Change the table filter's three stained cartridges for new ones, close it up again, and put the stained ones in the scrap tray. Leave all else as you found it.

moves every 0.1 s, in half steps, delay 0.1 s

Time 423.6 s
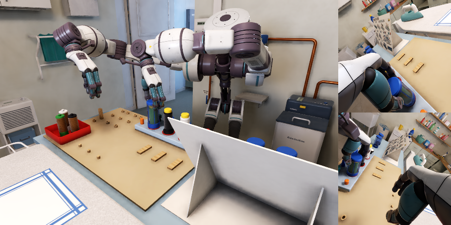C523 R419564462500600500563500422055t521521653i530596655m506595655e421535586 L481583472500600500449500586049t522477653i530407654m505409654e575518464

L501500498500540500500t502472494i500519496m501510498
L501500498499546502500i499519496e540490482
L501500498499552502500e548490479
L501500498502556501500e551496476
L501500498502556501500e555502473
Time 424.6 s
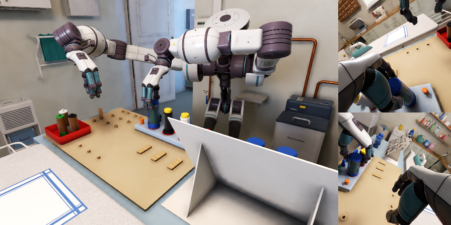C523 R419564462500600500563500422055t521521653i530596655m506595655e421535586 L481583472501600499543500590048t522477653i529409654m506410654e598518453

L499498497502556501500e555530473
L499500497501556503500e551532476
L499498497501554503500e546532478
L499498497502550501500e538532481
L499500497504542502500e530532485
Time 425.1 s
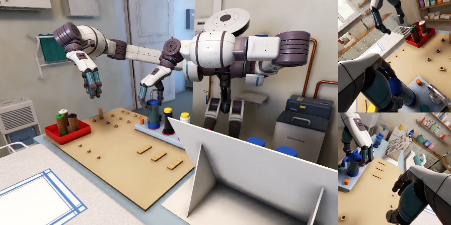C523 R419564462500600500563500422055t521521653i530596655m506595655e421535586 L481583472501600499583500556048t523477653i529409654m506410654e611525447

L499500497504534502500e524526489
L498500499502526501500
L498500499500518500500t498471493
L498500499502510501500
hold
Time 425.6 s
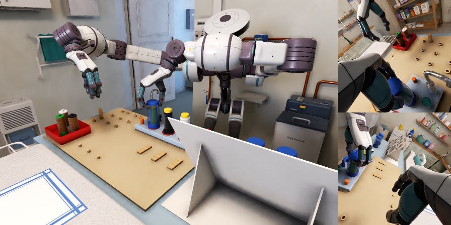C523 R419564462500600500563500422055t521521653i530596655m506595655e421536586 L481583472500600500594500534047t525477653i529409654m506411654e616530445

hold
L498500499500514500500
L500500500500526500500
L500500500502528501500t496471493i501518496
L500500500502528501500
